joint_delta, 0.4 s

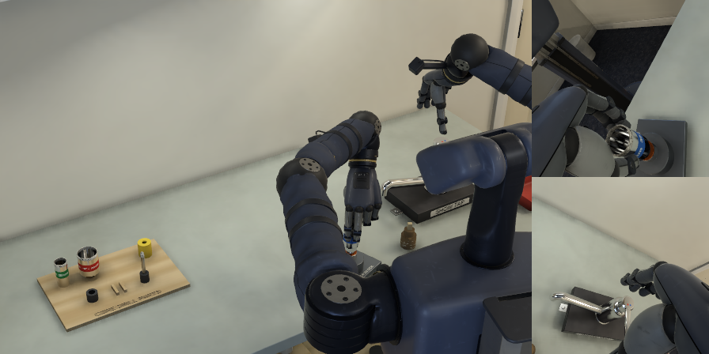R joints 102 34 -75 84 -111 89 -132, 640 -160 1171, 0 0 -100, 100 0 0, 96, tips 15 -12 123, 21 106 124, 4 106 125, -13 107 122, -28 104 102. L joints 96 -2 -108 44 124 -115 -150, 536 45 973, -1 1 -100, 96 -29 -1, 28, tips 16 -24 125, 23 -67 125, 6 -67 125, -10 -43 55, -22 -42 51. Torso joints 680. Camera -918 562 2101, 82 -19 -54, -23 -97 -1

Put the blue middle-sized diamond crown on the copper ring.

R500499500499500500500500t500500500 L496511503495531516569506t500503500i500497500m500496500r500500500l501501501
